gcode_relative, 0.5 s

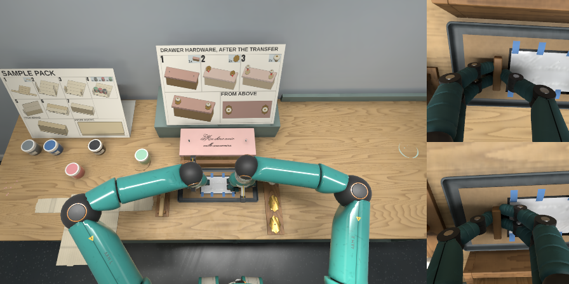R 486 -21 26, 0 0 -100, -1 100 0, 6, tips 0 -13 144, 12 10 144, -12 9 144. L 497 147 29, 14 0 -99, 0 -100 0, 6, tips 0 11 144, 12 -12 146, -12 -12 146. Base. Camera 248 78 956, 42 0 -91, 0 -100 0

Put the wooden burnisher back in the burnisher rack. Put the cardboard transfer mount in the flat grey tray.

T1 G91 G1 X0.0 Y-0.1 Z12.1 A0.0 B0.0 C0.0 S14.4
T1 M100 (thumb) 0.0 -24.6 10.0
T1 M100 (index) 0.0 18.7 6.8
T1 M100 (middle) 0.0 20.0 7.8
T2 G91 G1 X-0.4 Y0.4 Z10.4 A0.0 B0.0 C0.0 S14.3
T2 M100 (thumb) 0.0 25.8 11.8
T2 M100 (index) 0.0 -21.3 7.8
T2 M100 (middle) 0.0 -24.2 9.4
